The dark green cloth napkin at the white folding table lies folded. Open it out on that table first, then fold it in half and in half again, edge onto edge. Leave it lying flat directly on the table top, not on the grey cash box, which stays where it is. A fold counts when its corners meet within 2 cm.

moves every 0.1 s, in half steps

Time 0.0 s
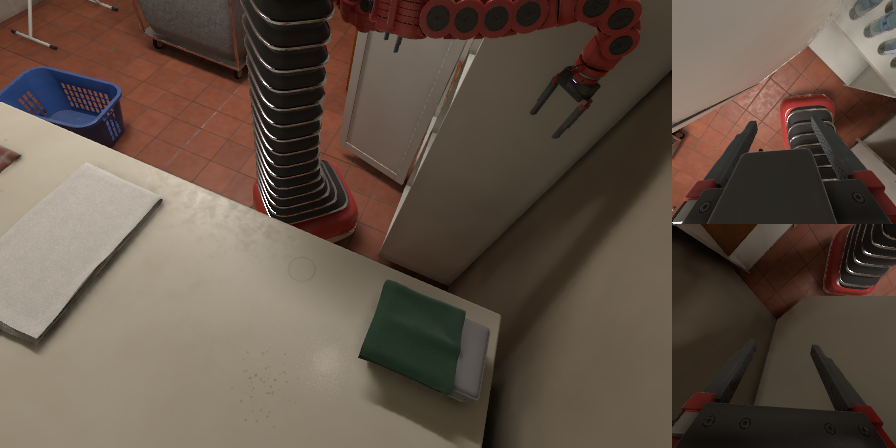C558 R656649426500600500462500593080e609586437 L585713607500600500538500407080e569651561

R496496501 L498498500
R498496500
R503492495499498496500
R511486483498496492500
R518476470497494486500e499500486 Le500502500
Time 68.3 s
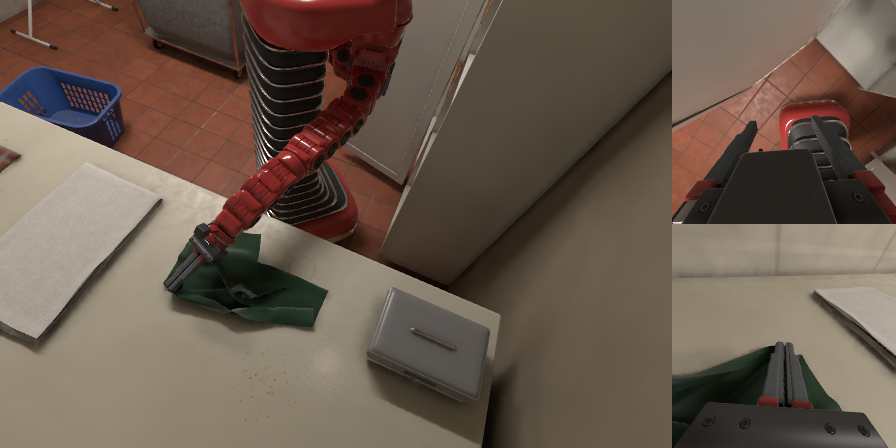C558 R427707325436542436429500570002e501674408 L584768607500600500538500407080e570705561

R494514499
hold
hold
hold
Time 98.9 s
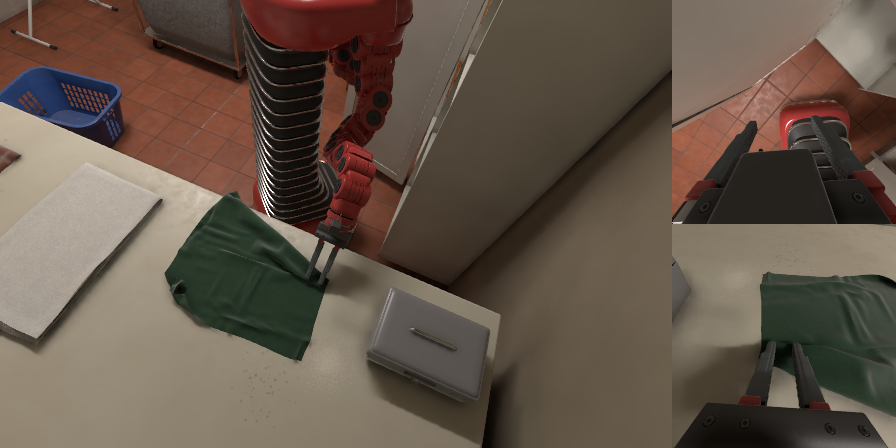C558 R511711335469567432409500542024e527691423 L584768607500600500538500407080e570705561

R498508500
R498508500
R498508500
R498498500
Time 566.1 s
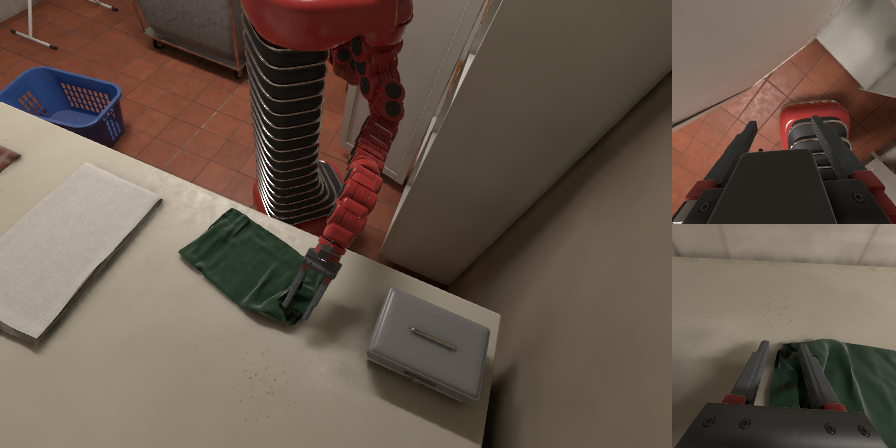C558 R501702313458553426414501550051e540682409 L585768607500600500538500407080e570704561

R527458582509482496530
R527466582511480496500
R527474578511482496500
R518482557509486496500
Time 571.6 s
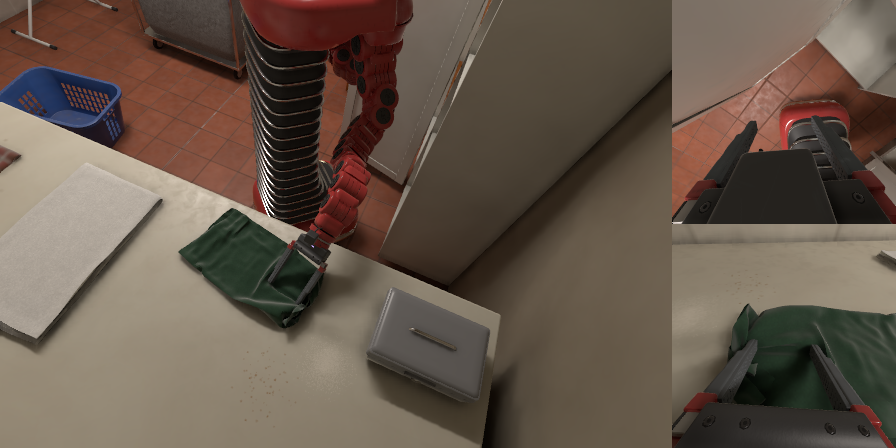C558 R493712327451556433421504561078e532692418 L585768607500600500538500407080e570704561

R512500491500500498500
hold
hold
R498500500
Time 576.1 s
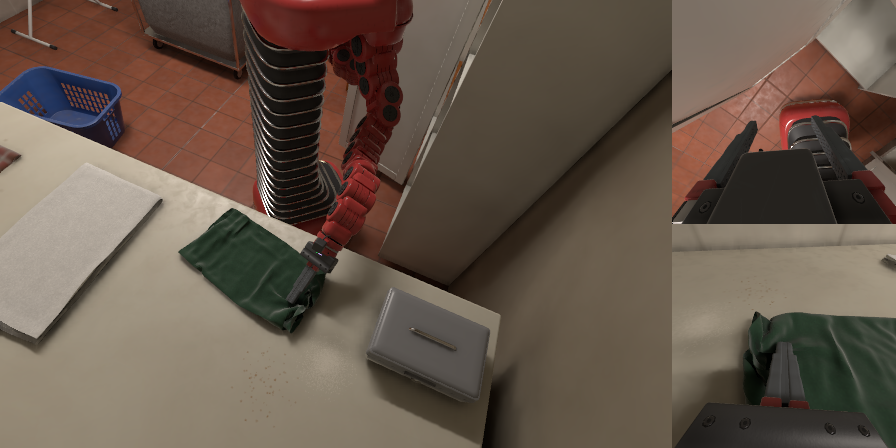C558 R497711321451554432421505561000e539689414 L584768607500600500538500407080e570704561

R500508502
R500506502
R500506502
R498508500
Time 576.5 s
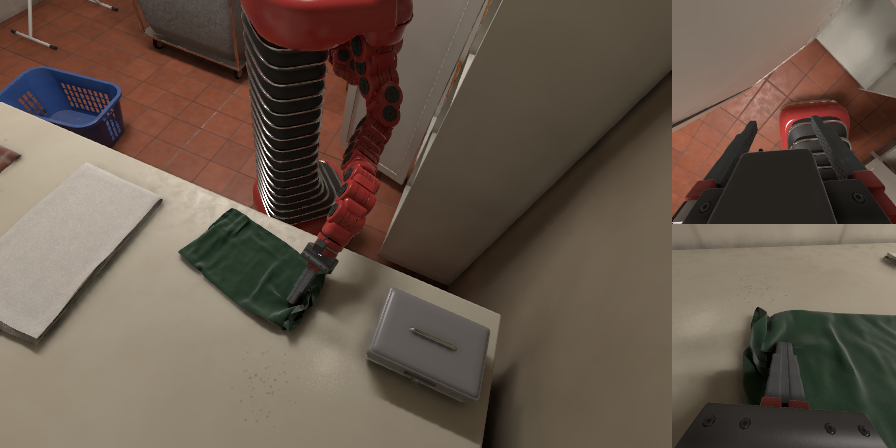C558 R497712321451554432421505561000e539690414 L584768607500600500538500407080e570704561

R498508500
R498498500
hold
hold
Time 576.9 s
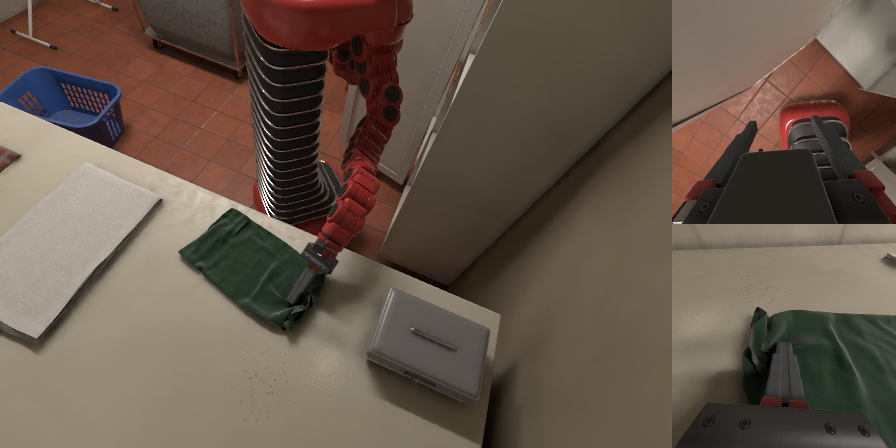C558 R497712321450554432421505561000e539690414 L585768607500600500538500407080e569704561

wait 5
R498500500
hold
hold
hold
R509500492500500500540
R518498486500500500540
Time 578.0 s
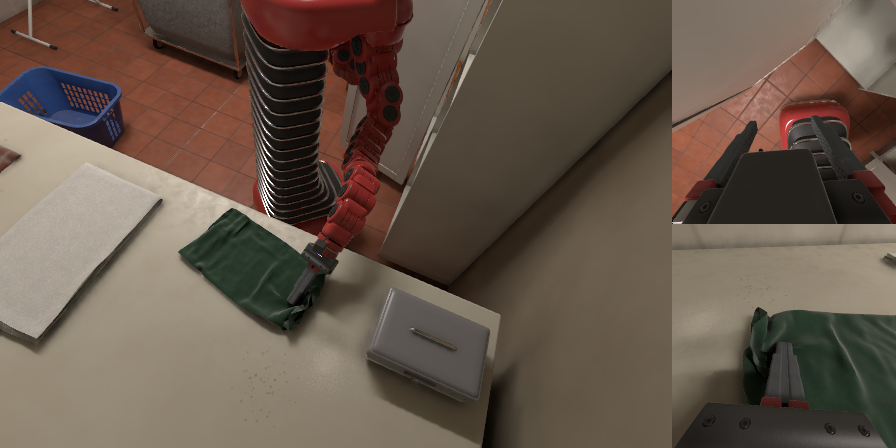C558 R497712321450554432421505561000e540690414 L584768607500600500538500407080e569704561

R526498480500500500540
R528498478500500500540
R526498480500500500540
R523498483500500500540
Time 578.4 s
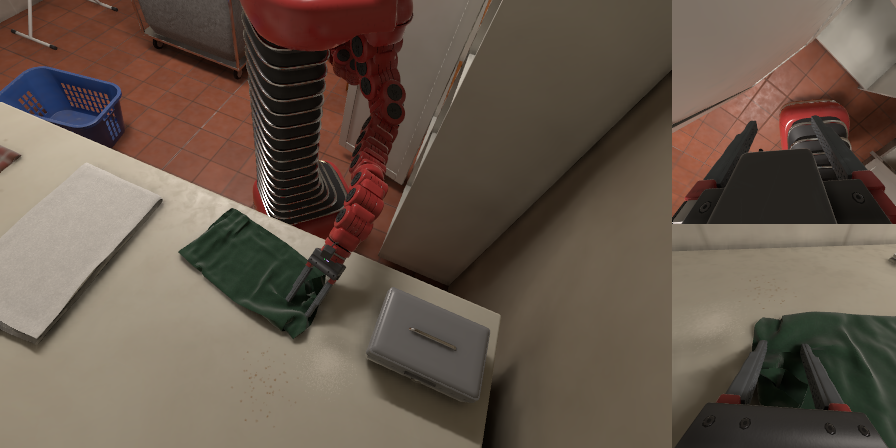C558 R502712317450554432421505561057e545688411 L585768607500600500538500407080e570704561

R519498486500500500531
R518498486
R512500489
R507500494
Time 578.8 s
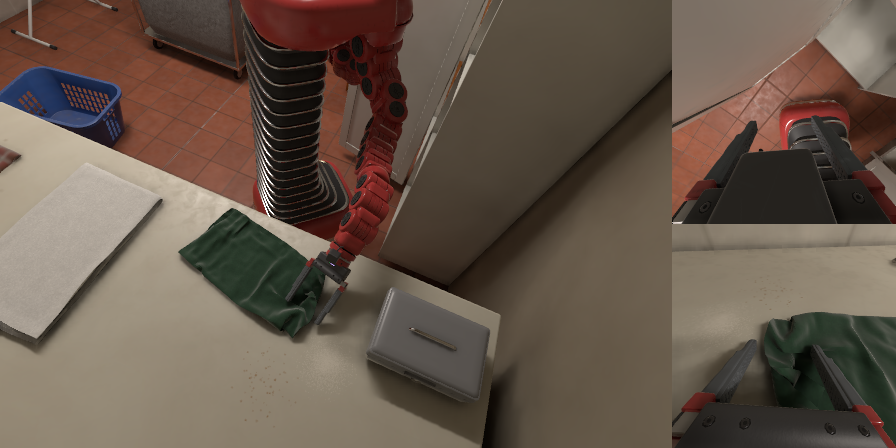C558 R505711315450554432421504561080e548686409 L585768607500600500538500407080e570704561

hold
hold
hold
R499476504502498502500
R500454510505496503500
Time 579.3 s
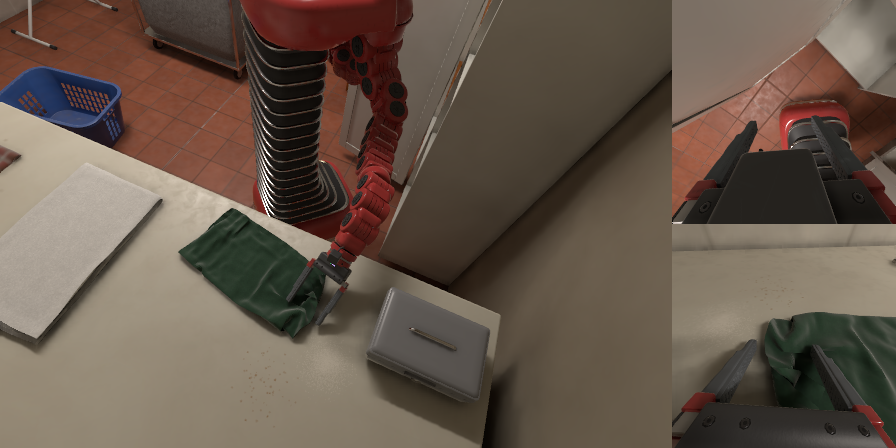C558 R505711315450554432421504561080e549686409 L584768607500600500538500407080e569704561

R503436524507492503500
R507436542507490503500
R510438555506488501500
R512450565508488498500
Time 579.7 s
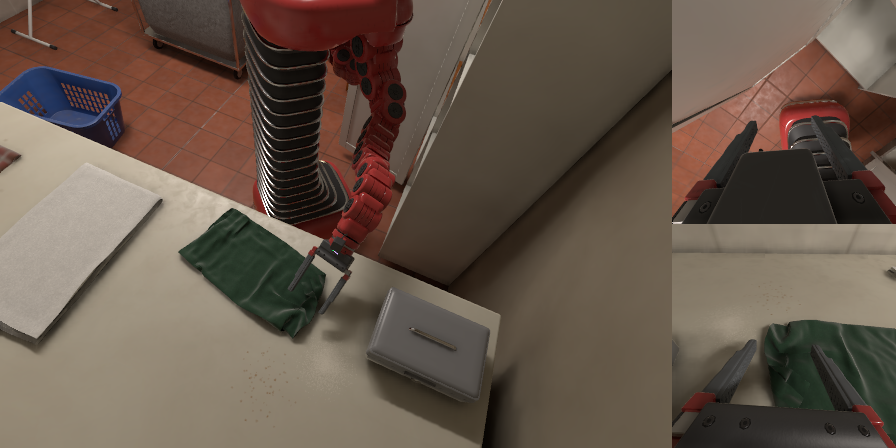C558 R506702320452555432418501558080e545684412 L585768607500600500538500407080e569704561

R516456566507486496500
R514466565509488496500
R512474547507490496500
hold
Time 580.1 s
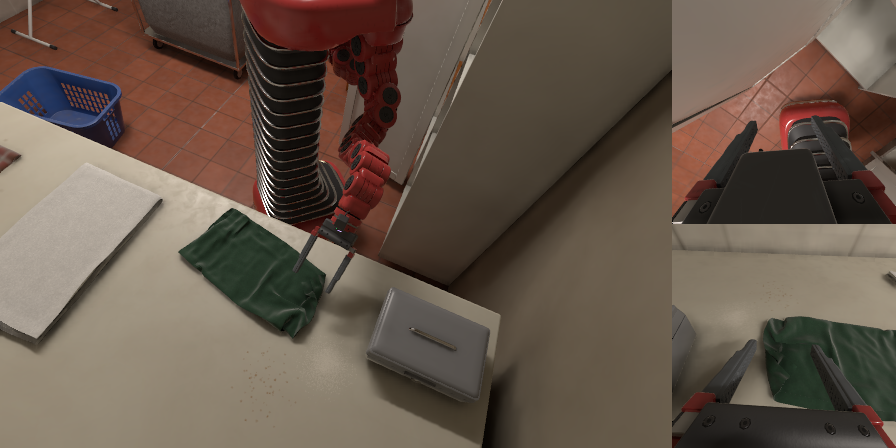C558 R509696329458558430415500552080e536683418 L584768607500600500538500407080e569704561

hold
R499496504
hold
hold
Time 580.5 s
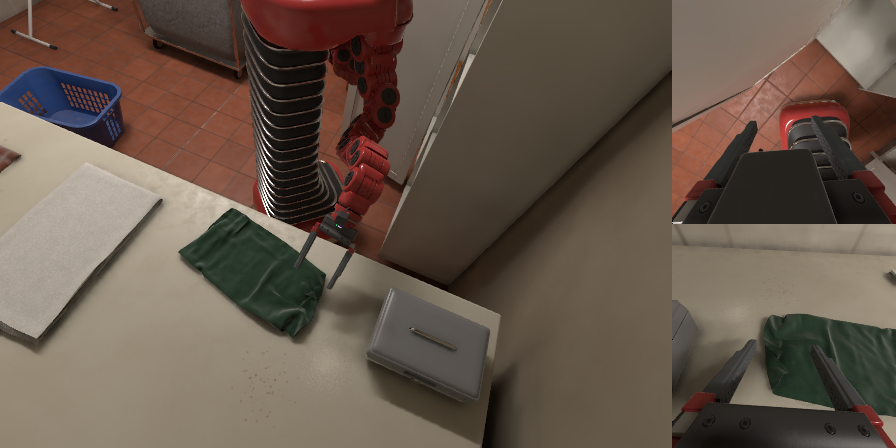C558 R509696330459559431414500551080e535683418 L585768607500600500538500407080e570704561

R481512506496486499460
R466528511493470497460
R454544516491458498460e370558562 Le500500500
R455552518491456498460
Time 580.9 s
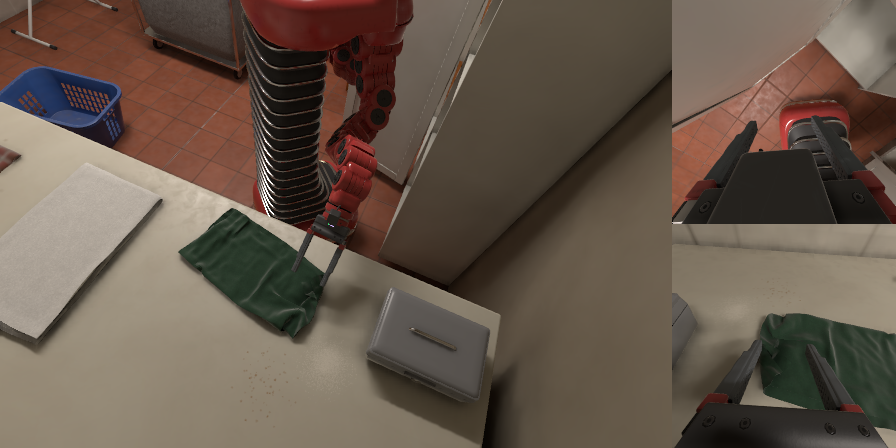C558 R506699331466558426409501542058e525687423 L585768607500600500538500407080e570704561

R465564518493466497460
R476566511495478497460
R486552509497490496472
R493532506
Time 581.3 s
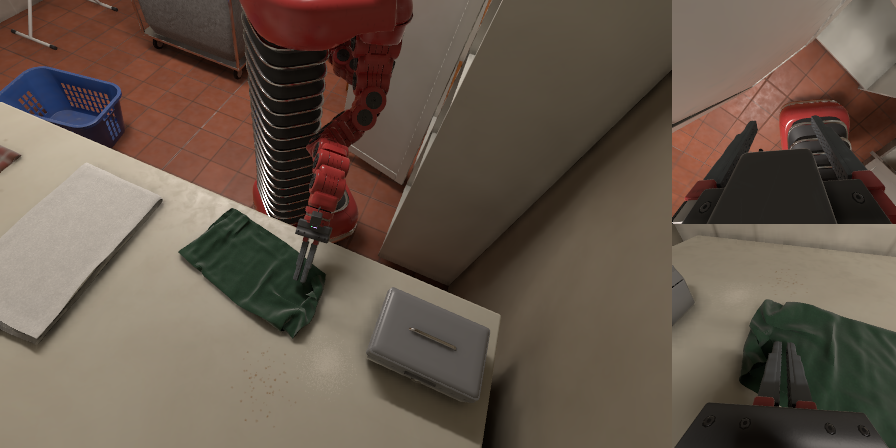C558 R502707333477556420404503529007e514695430 L584768607500600500538500408080e569704561

R496512503498498498500
hold
hold
hold
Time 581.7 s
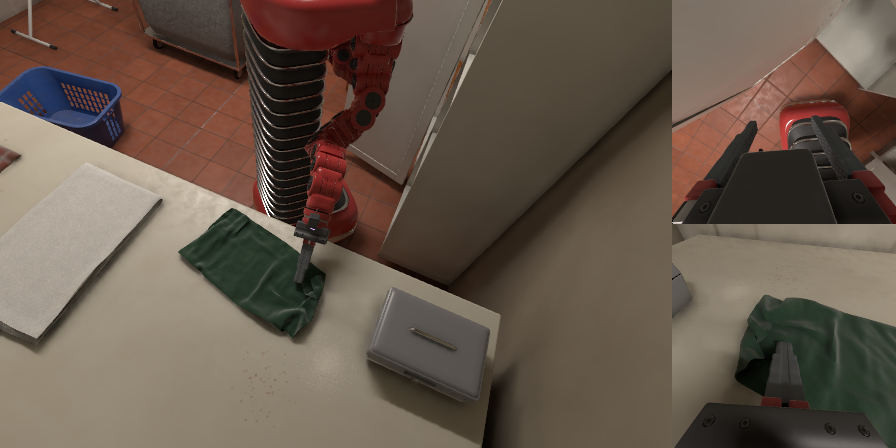C558 R501710333479556420404504528000e513697431 L585768607500600500538500407080e569704561

hold
R498500502
R498502502
R498506502
R498506500
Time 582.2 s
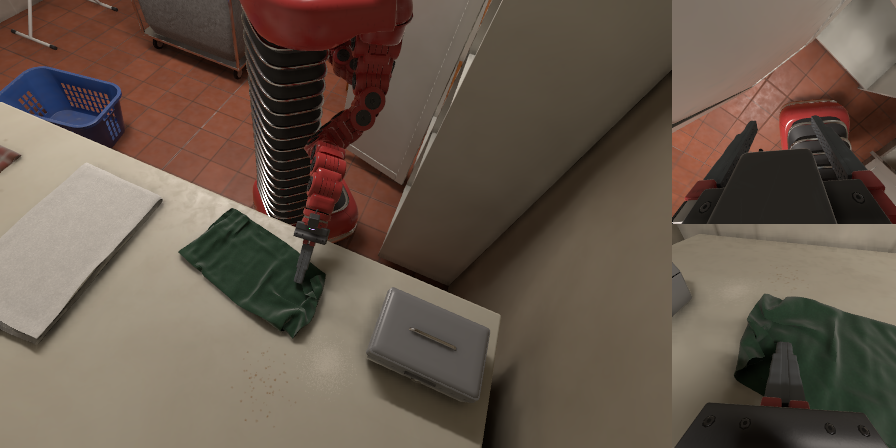C558 R501711333479556420404504528000e513697432 L584768607500600500538500407080e569704561

R500508500
R500508500
R498508502
R498508502
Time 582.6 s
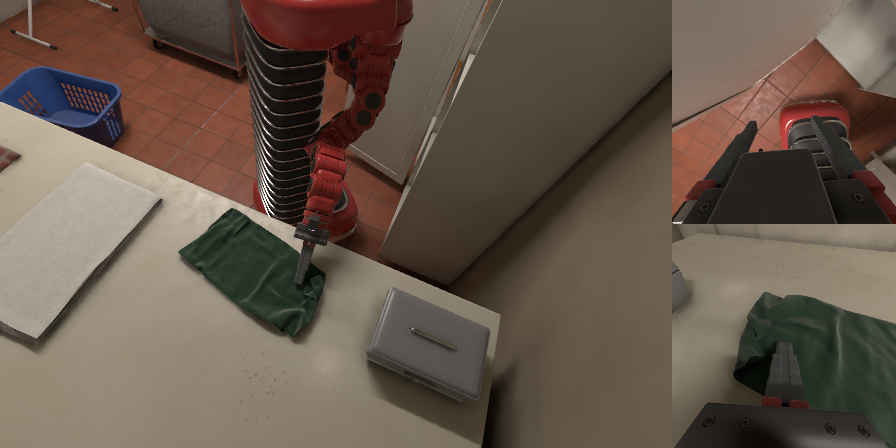C558 R501712333479555419404504528000e513698432 L584768607500600500538500407080e569704561

R498498500
R498498500
hold
hold
hold
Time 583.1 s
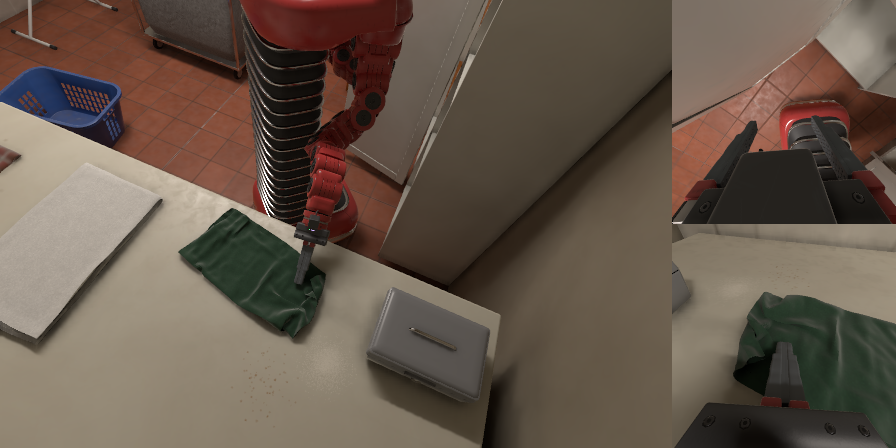C558 R501712333479555420404504528000e513698432 L584768607500600500538500407080e569704561

hold
hold
R498500502
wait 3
R512500498500500500540
R523498493500500500540
R533498491500500500540
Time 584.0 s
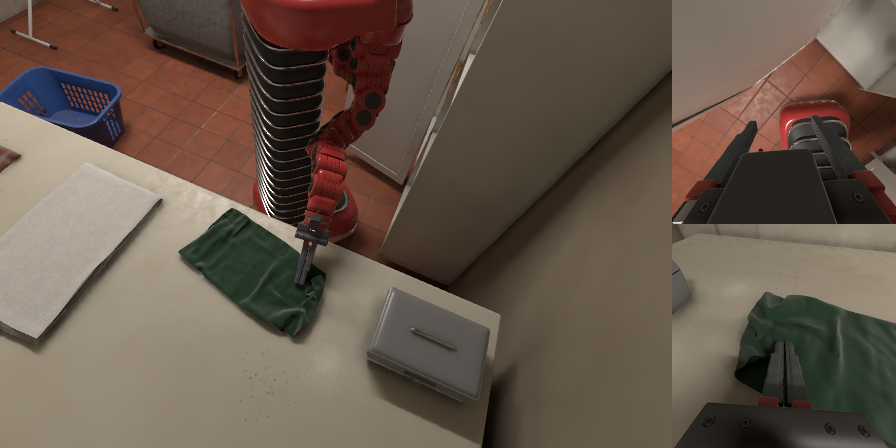C558 R503712333479555419404504528009e514698432 L584768607500600500538500407080e569704561

R533498491502500500540
R531498491502500500540
R529498492502500500540
R527498492500500500528
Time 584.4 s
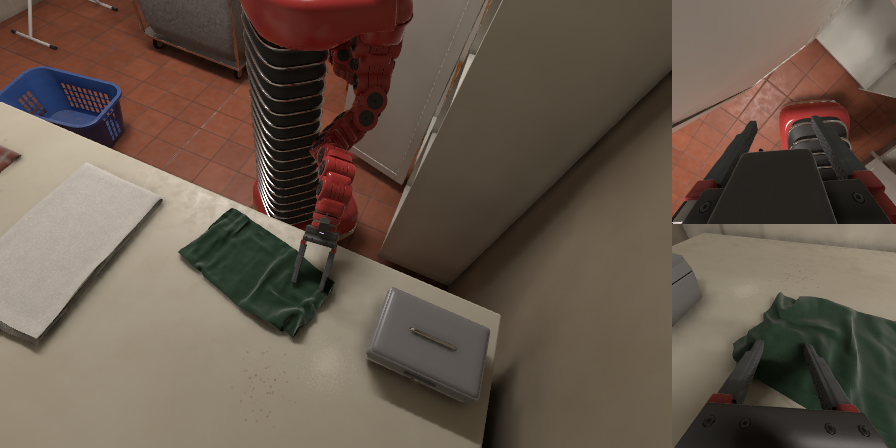C558 R508712331479556420404503528067e517697430 L584768607500600500538500407080e569704561

R522500495
R514500497
hold
hold
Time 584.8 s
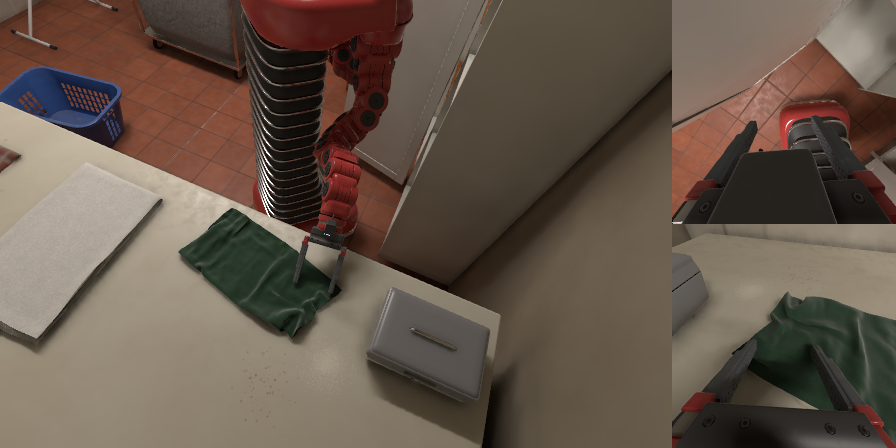C558 R511712331478555420404503528080e520698429 L584768607500600500538500407080e569704561

hold
hold
R498480502500498500500
R501460504502498502500
